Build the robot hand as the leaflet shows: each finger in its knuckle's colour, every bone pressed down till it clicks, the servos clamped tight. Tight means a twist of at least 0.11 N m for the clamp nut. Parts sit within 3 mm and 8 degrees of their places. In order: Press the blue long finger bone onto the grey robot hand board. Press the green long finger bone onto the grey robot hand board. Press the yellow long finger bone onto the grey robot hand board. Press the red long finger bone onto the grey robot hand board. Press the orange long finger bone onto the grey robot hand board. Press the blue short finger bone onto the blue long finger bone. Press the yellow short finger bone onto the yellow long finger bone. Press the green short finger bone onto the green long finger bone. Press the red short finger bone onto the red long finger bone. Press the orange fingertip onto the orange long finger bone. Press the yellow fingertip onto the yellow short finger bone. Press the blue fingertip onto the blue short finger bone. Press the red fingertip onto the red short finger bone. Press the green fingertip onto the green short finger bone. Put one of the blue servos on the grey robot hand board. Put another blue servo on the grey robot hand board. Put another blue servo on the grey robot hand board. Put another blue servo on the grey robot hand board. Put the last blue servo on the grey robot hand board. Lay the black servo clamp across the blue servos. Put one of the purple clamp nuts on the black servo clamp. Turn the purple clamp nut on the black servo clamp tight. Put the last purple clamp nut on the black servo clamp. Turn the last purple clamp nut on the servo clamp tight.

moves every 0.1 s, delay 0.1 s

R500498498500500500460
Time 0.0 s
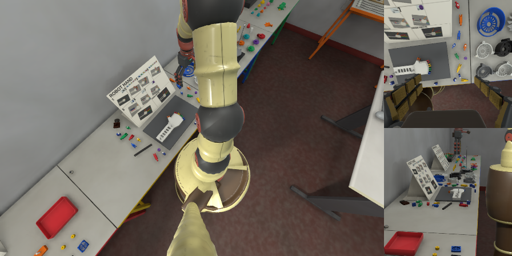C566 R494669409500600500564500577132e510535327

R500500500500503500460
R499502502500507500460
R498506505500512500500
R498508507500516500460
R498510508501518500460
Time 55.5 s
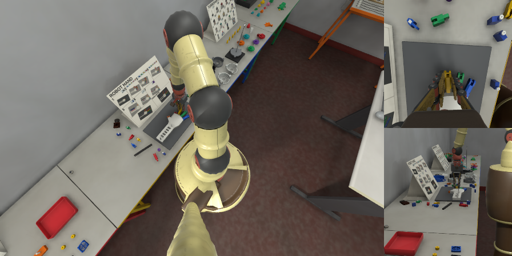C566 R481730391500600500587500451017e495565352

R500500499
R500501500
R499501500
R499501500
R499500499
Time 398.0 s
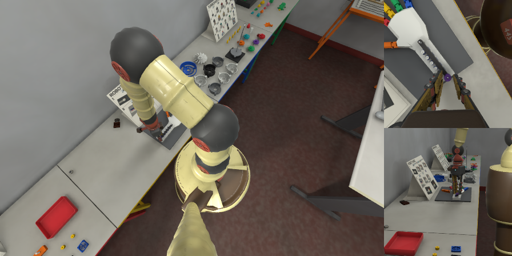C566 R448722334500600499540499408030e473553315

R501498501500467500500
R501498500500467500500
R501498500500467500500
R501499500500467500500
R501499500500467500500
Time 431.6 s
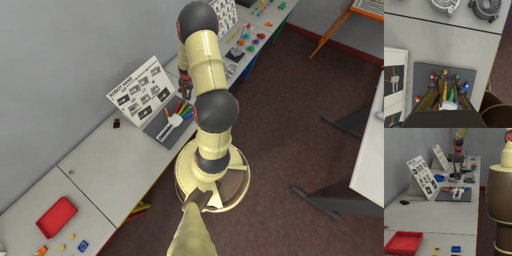C566 R491714405500600501591500458019e505558348

R476498454499505500500
R475498455499504500500
R475499456499504500500
R476499456500505501500
R477499457500505501500
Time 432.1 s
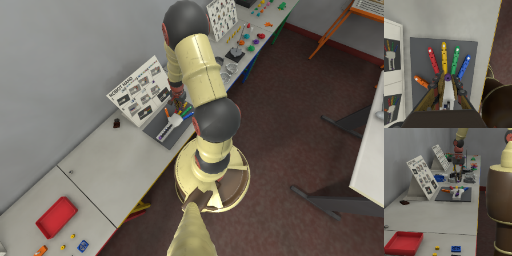C566 R479714383501600501587500450019e497553338

R476499457499505501500
R476500458499505501500
R477500460499505501500
R483502467
R488505477499502501500
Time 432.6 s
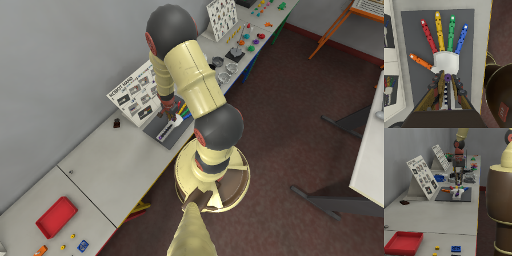C566 R467715362501600501582500443019e490550328

R494509489
R498510496
R500507499
hold
hold
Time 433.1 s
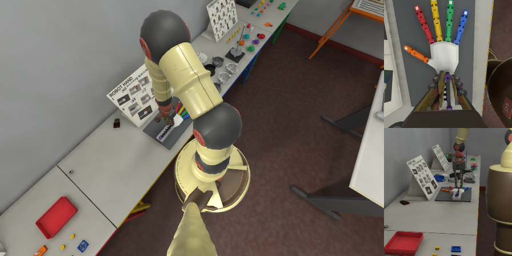C566 R465719358500600500581500442019e486552327

hold
hold
hold
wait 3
R501498501
hold
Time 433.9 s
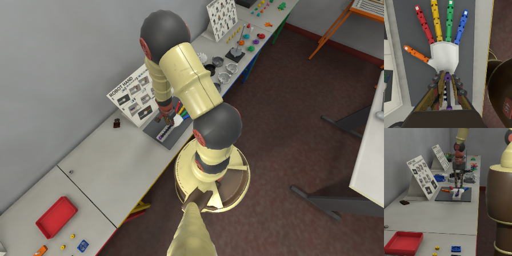C566 R465719358500600500582500442019e486552327

hold
R501499499
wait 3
R501500499
hold
R501500499
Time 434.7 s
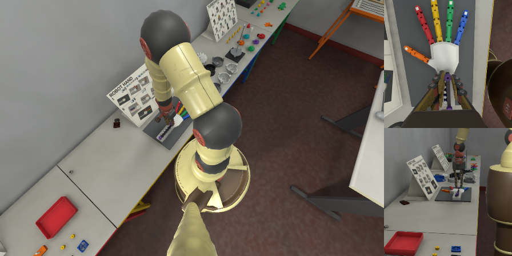C566 R465719358500600500582500442019e486552328

R501499500
R501500500
hold
R501500499
hold
R501500499
R501501499
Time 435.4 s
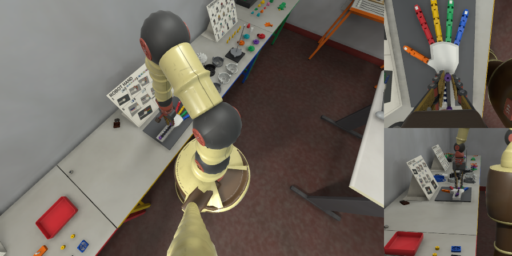C566 R465720358500600500582500442019e486553328

R501501499
R501501499
hold
R501501499
hold
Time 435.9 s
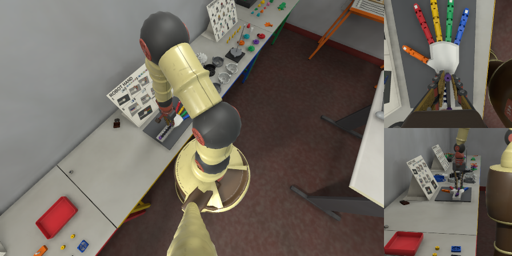C566 R465721358500600500582500442019e486554328

R501501499
R501499499
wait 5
R501498500
hold
hold
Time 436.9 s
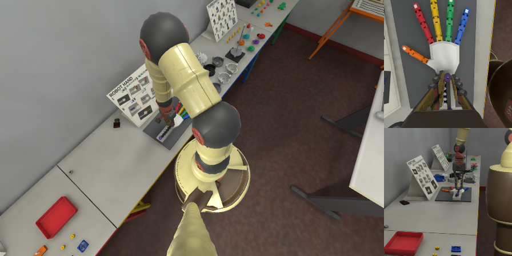C566 R465721358500600500582500442019e486554329

hold
hold
R501499499
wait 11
R501499499500502500500
R501499499500507500500
R501499499500513500500
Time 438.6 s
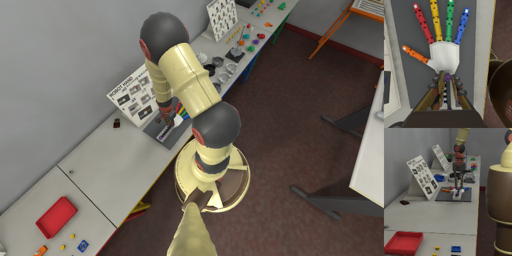C566 R465721358500600500581500441019e486554329

R501499499500516500500
R501499499500517500500
R501499499500517500500
R501499499500517500500
R501499499500517500500
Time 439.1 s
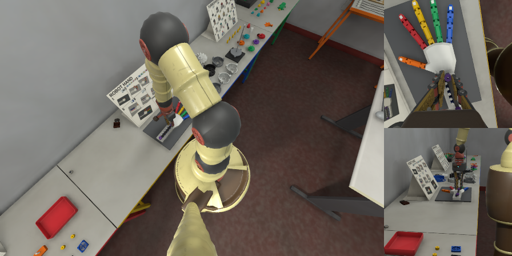C566 R465721358500600500563500423019e486554329

R501499499500517500500
R501499499500516500500
R501499499500516500500
R501499499500517500500
R501499499500517500500
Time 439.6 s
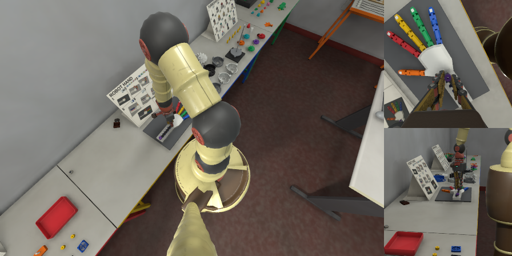C566 R465721358500600500539500408019e486554329

R501499499500517500500
R501499499500517500500
R502499499500517500500
R502499499500516500500
R501499499500516500500
